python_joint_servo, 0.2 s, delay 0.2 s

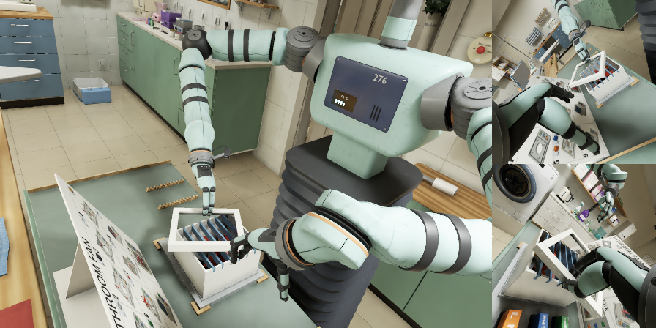R joints 66 64 -102 111 -7 -5 83, 400 -132 990, 11 25 -96, 47 84 27, 8, tips 14 29 104, 16 49 104, 4 49 104. L joints 59 49 -51 81 125 -82 -27, 506 151 1105, 0 0 -100, -9 100 0, 81, tips 13 10 103, 18 -89 104, 3 -90 105. Torso joints 416. Base. Camera 797 367 1512, -62 -60 -51, -75 65 14
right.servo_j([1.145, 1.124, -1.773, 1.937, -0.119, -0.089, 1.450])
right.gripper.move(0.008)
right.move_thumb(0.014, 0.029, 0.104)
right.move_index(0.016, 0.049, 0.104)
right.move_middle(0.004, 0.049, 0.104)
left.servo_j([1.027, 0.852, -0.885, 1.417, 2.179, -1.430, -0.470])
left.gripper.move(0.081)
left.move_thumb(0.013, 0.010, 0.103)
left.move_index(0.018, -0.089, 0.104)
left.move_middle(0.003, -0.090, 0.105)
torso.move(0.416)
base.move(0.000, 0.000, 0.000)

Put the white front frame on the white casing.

right.servo_j([1.194, 1.114, -1.813, 1.902, -0.158, 0.017, 1.403])
right.gripper.move(0.000)
right.move_thumb(0.015, 0.049, 0.095)
right.move_index(0.017, 0.033, 0.097)
right.move_middle(0.004, 0.044, 0.101)
